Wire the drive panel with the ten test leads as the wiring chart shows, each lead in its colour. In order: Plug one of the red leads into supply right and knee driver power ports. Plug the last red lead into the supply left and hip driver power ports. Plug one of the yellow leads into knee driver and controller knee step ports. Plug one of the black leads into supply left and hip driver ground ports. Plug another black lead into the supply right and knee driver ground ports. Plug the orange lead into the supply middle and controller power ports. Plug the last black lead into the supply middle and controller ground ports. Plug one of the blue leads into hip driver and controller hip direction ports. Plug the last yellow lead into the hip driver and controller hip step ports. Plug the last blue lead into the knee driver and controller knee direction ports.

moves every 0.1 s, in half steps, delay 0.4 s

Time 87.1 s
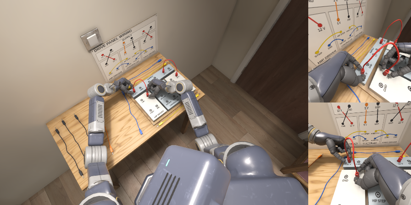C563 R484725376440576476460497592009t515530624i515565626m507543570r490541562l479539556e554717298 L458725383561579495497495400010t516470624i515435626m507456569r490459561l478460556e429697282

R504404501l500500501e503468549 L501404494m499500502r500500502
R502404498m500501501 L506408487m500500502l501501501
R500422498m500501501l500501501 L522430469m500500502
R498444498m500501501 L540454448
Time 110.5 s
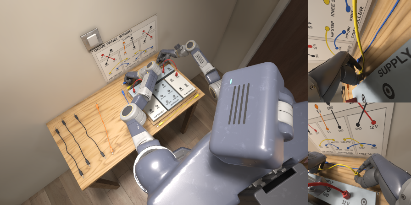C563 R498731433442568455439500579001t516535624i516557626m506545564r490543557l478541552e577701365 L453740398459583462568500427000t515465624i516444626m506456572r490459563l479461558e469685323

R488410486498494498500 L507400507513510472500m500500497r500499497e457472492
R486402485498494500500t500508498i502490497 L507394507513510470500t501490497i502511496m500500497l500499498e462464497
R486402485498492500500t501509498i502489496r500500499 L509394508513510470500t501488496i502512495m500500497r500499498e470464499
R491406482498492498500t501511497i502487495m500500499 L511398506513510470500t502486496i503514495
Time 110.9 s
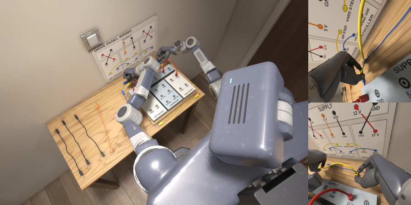C563 R497722432443568454437501578001t515535624i516557626m506545564r490543557l478541552e577701366 L454729399465587466566497425001t515466625i516444626m506456568r490459559l479461554e465684322

R498414477498492498500t501510497i501489496 L518406503516510468500t501491497i501508497m500499498l500499499
R518436465498492498500t501509497i501492497r500501499 L536430490516510468500r500499499
R539460452498492498500t502510497i502490497 L559454476513510470500
R557484441498494500500t501509497i501492497 L577476465514510468500t502490498i502510497
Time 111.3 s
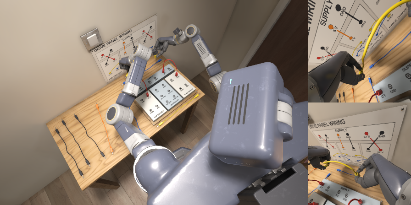C563 R495704429446568450434502575001t514535624i516557626m506545564r490543557l478541552e576694371 L456709401481595476559492420001t515466625i516444626m506456565r490458557l478460552e456677320

R571498433496492499500t501510497i502489496 L589492457514510468500t502489497i502511496
R575504430496492497500t501511496i502487495 L594498454514510468500t502487496i502513495e508550477
R573504432498492498500t502513496i503486495 L593498456514510468500t502485495i502515494e512550476
R569510433498492498500t502515495i503484494 L589504459514510468500t503483495i503516494e519554473
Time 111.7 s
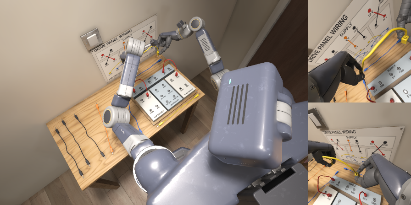C563 R500689420451569447429504571001t515535624i516557626m506545563r490543556l478541551e578692373 L467693400505599490549489414002t515466624i516444626m507455563r490457556l478459551e453677318

R565520434496490497500t502516494i503483493 L584516462514510468500t502482494i503518493e524560468
R551544444496490499500 L572538470514510468500t502484495i502515494e527572452
R537568452496492499500 L559562478514510468500t502490497i502510496l500499499e530580434
R528584458496492497500t503513496i501485494 L548580484514510468500t502492498i502509497l500499500
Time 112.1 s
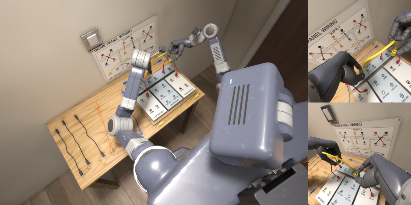C563 R516690406454569444426506567001t515535624i517557626m506545563r490543556l478541551e586702366 L488692391528596500540488409001t515466624i516444625m507455563r490457556l478459551e455688313

R523590463498492498500t503508498i500491497l500501499 L541586489515510470500t502491497
R515584470498492498500t503506499i500492498 L532580491512508476500i501510497
R512570480t502507498 L522568492509506483500t501489497i501512496
R506548489l500499501 L511548494504504491500t502487496i502514495
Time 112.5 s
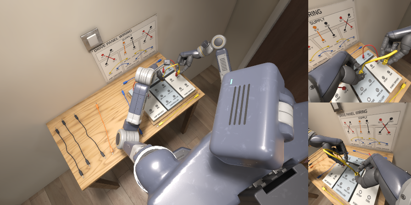C563 R527701394458568439423509563000t514536623i518557626m506545563r490543556l478541551e591712355 L504702385551586507530490405001t515465625i516444626m507455563r490457556l478458551e461703303

R503528494t500508498r500500501 L503528496501500496500t501492498i501509497
R500510498m500500501 L500512498
Rt500507498l501500500 Ll501501500
L500498498t502491497
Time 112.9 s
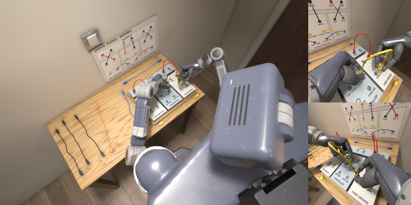C563 R530718389462567437420510559002t516534624i517557626m506545563r490543556l478542550e592718343 L511718384564576510523493403001t515466624i516444626m507455563r490457556l478458551e470716287

hold
hold
hold
R500500498
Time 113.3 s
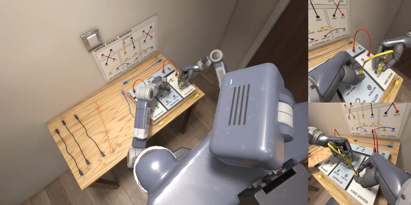C563 R530721389462568437420510560001t516535624i517557626m506545564r490543557l478541551e592719341 L511721384565575510523493403002t515466625i516444626m507455563r490457556l478458551e471718284

hold
hold
hold
hold
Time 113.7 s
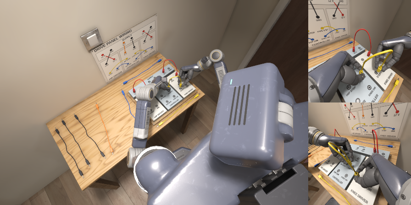C563 R530721389462568437420510559001t516534624i517557626m506545564r490543557l478542551e592719341 L511721384565575510523493403002t515466624i516444626m507455563r490457556l478459551e471718285

hold
hold
hold
hold
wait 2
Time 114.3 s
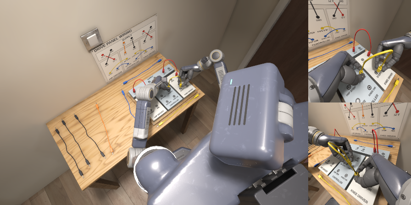C563 R530721389462568437420510559001t516534624i517557626m506545564r490543557l478542551e592719341 L511721384565575510523493403002t515466624i516444626m507455563r490457556l478459551e471718285

hold
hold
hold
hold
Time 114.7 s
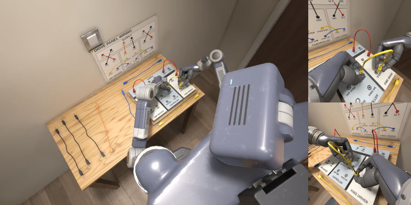C563 R530721389462568437420510559001t516535624i517557626m506545564r490543557l478542551e592719341 L511721384565575510523493403002t515466624i516444626m507455563r490457556l478459551e471718285

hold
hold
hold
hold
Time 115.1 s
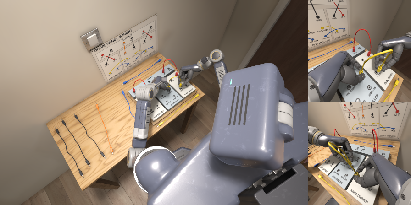C563 R530721389462568437420510559001t516535624i517557626m506545564r490543557l478542551e592719341 L511721384565575510523493403002t515466624i516444626m507455563r490457556l478459551e471718285

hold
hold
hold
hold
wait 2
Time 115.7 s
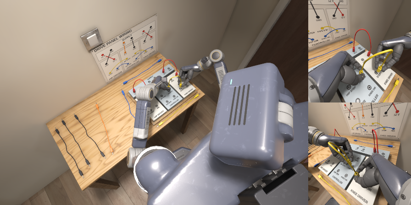C563 R530721389462568437420510559001t516535624i517557626m506545564r490543557l478542551e592719341 L511721384565575510523493403002t515466624i516444626m507455563r490457556l478459551e471718285

Lt500491497m500500501r500500501
hold
hold
hold
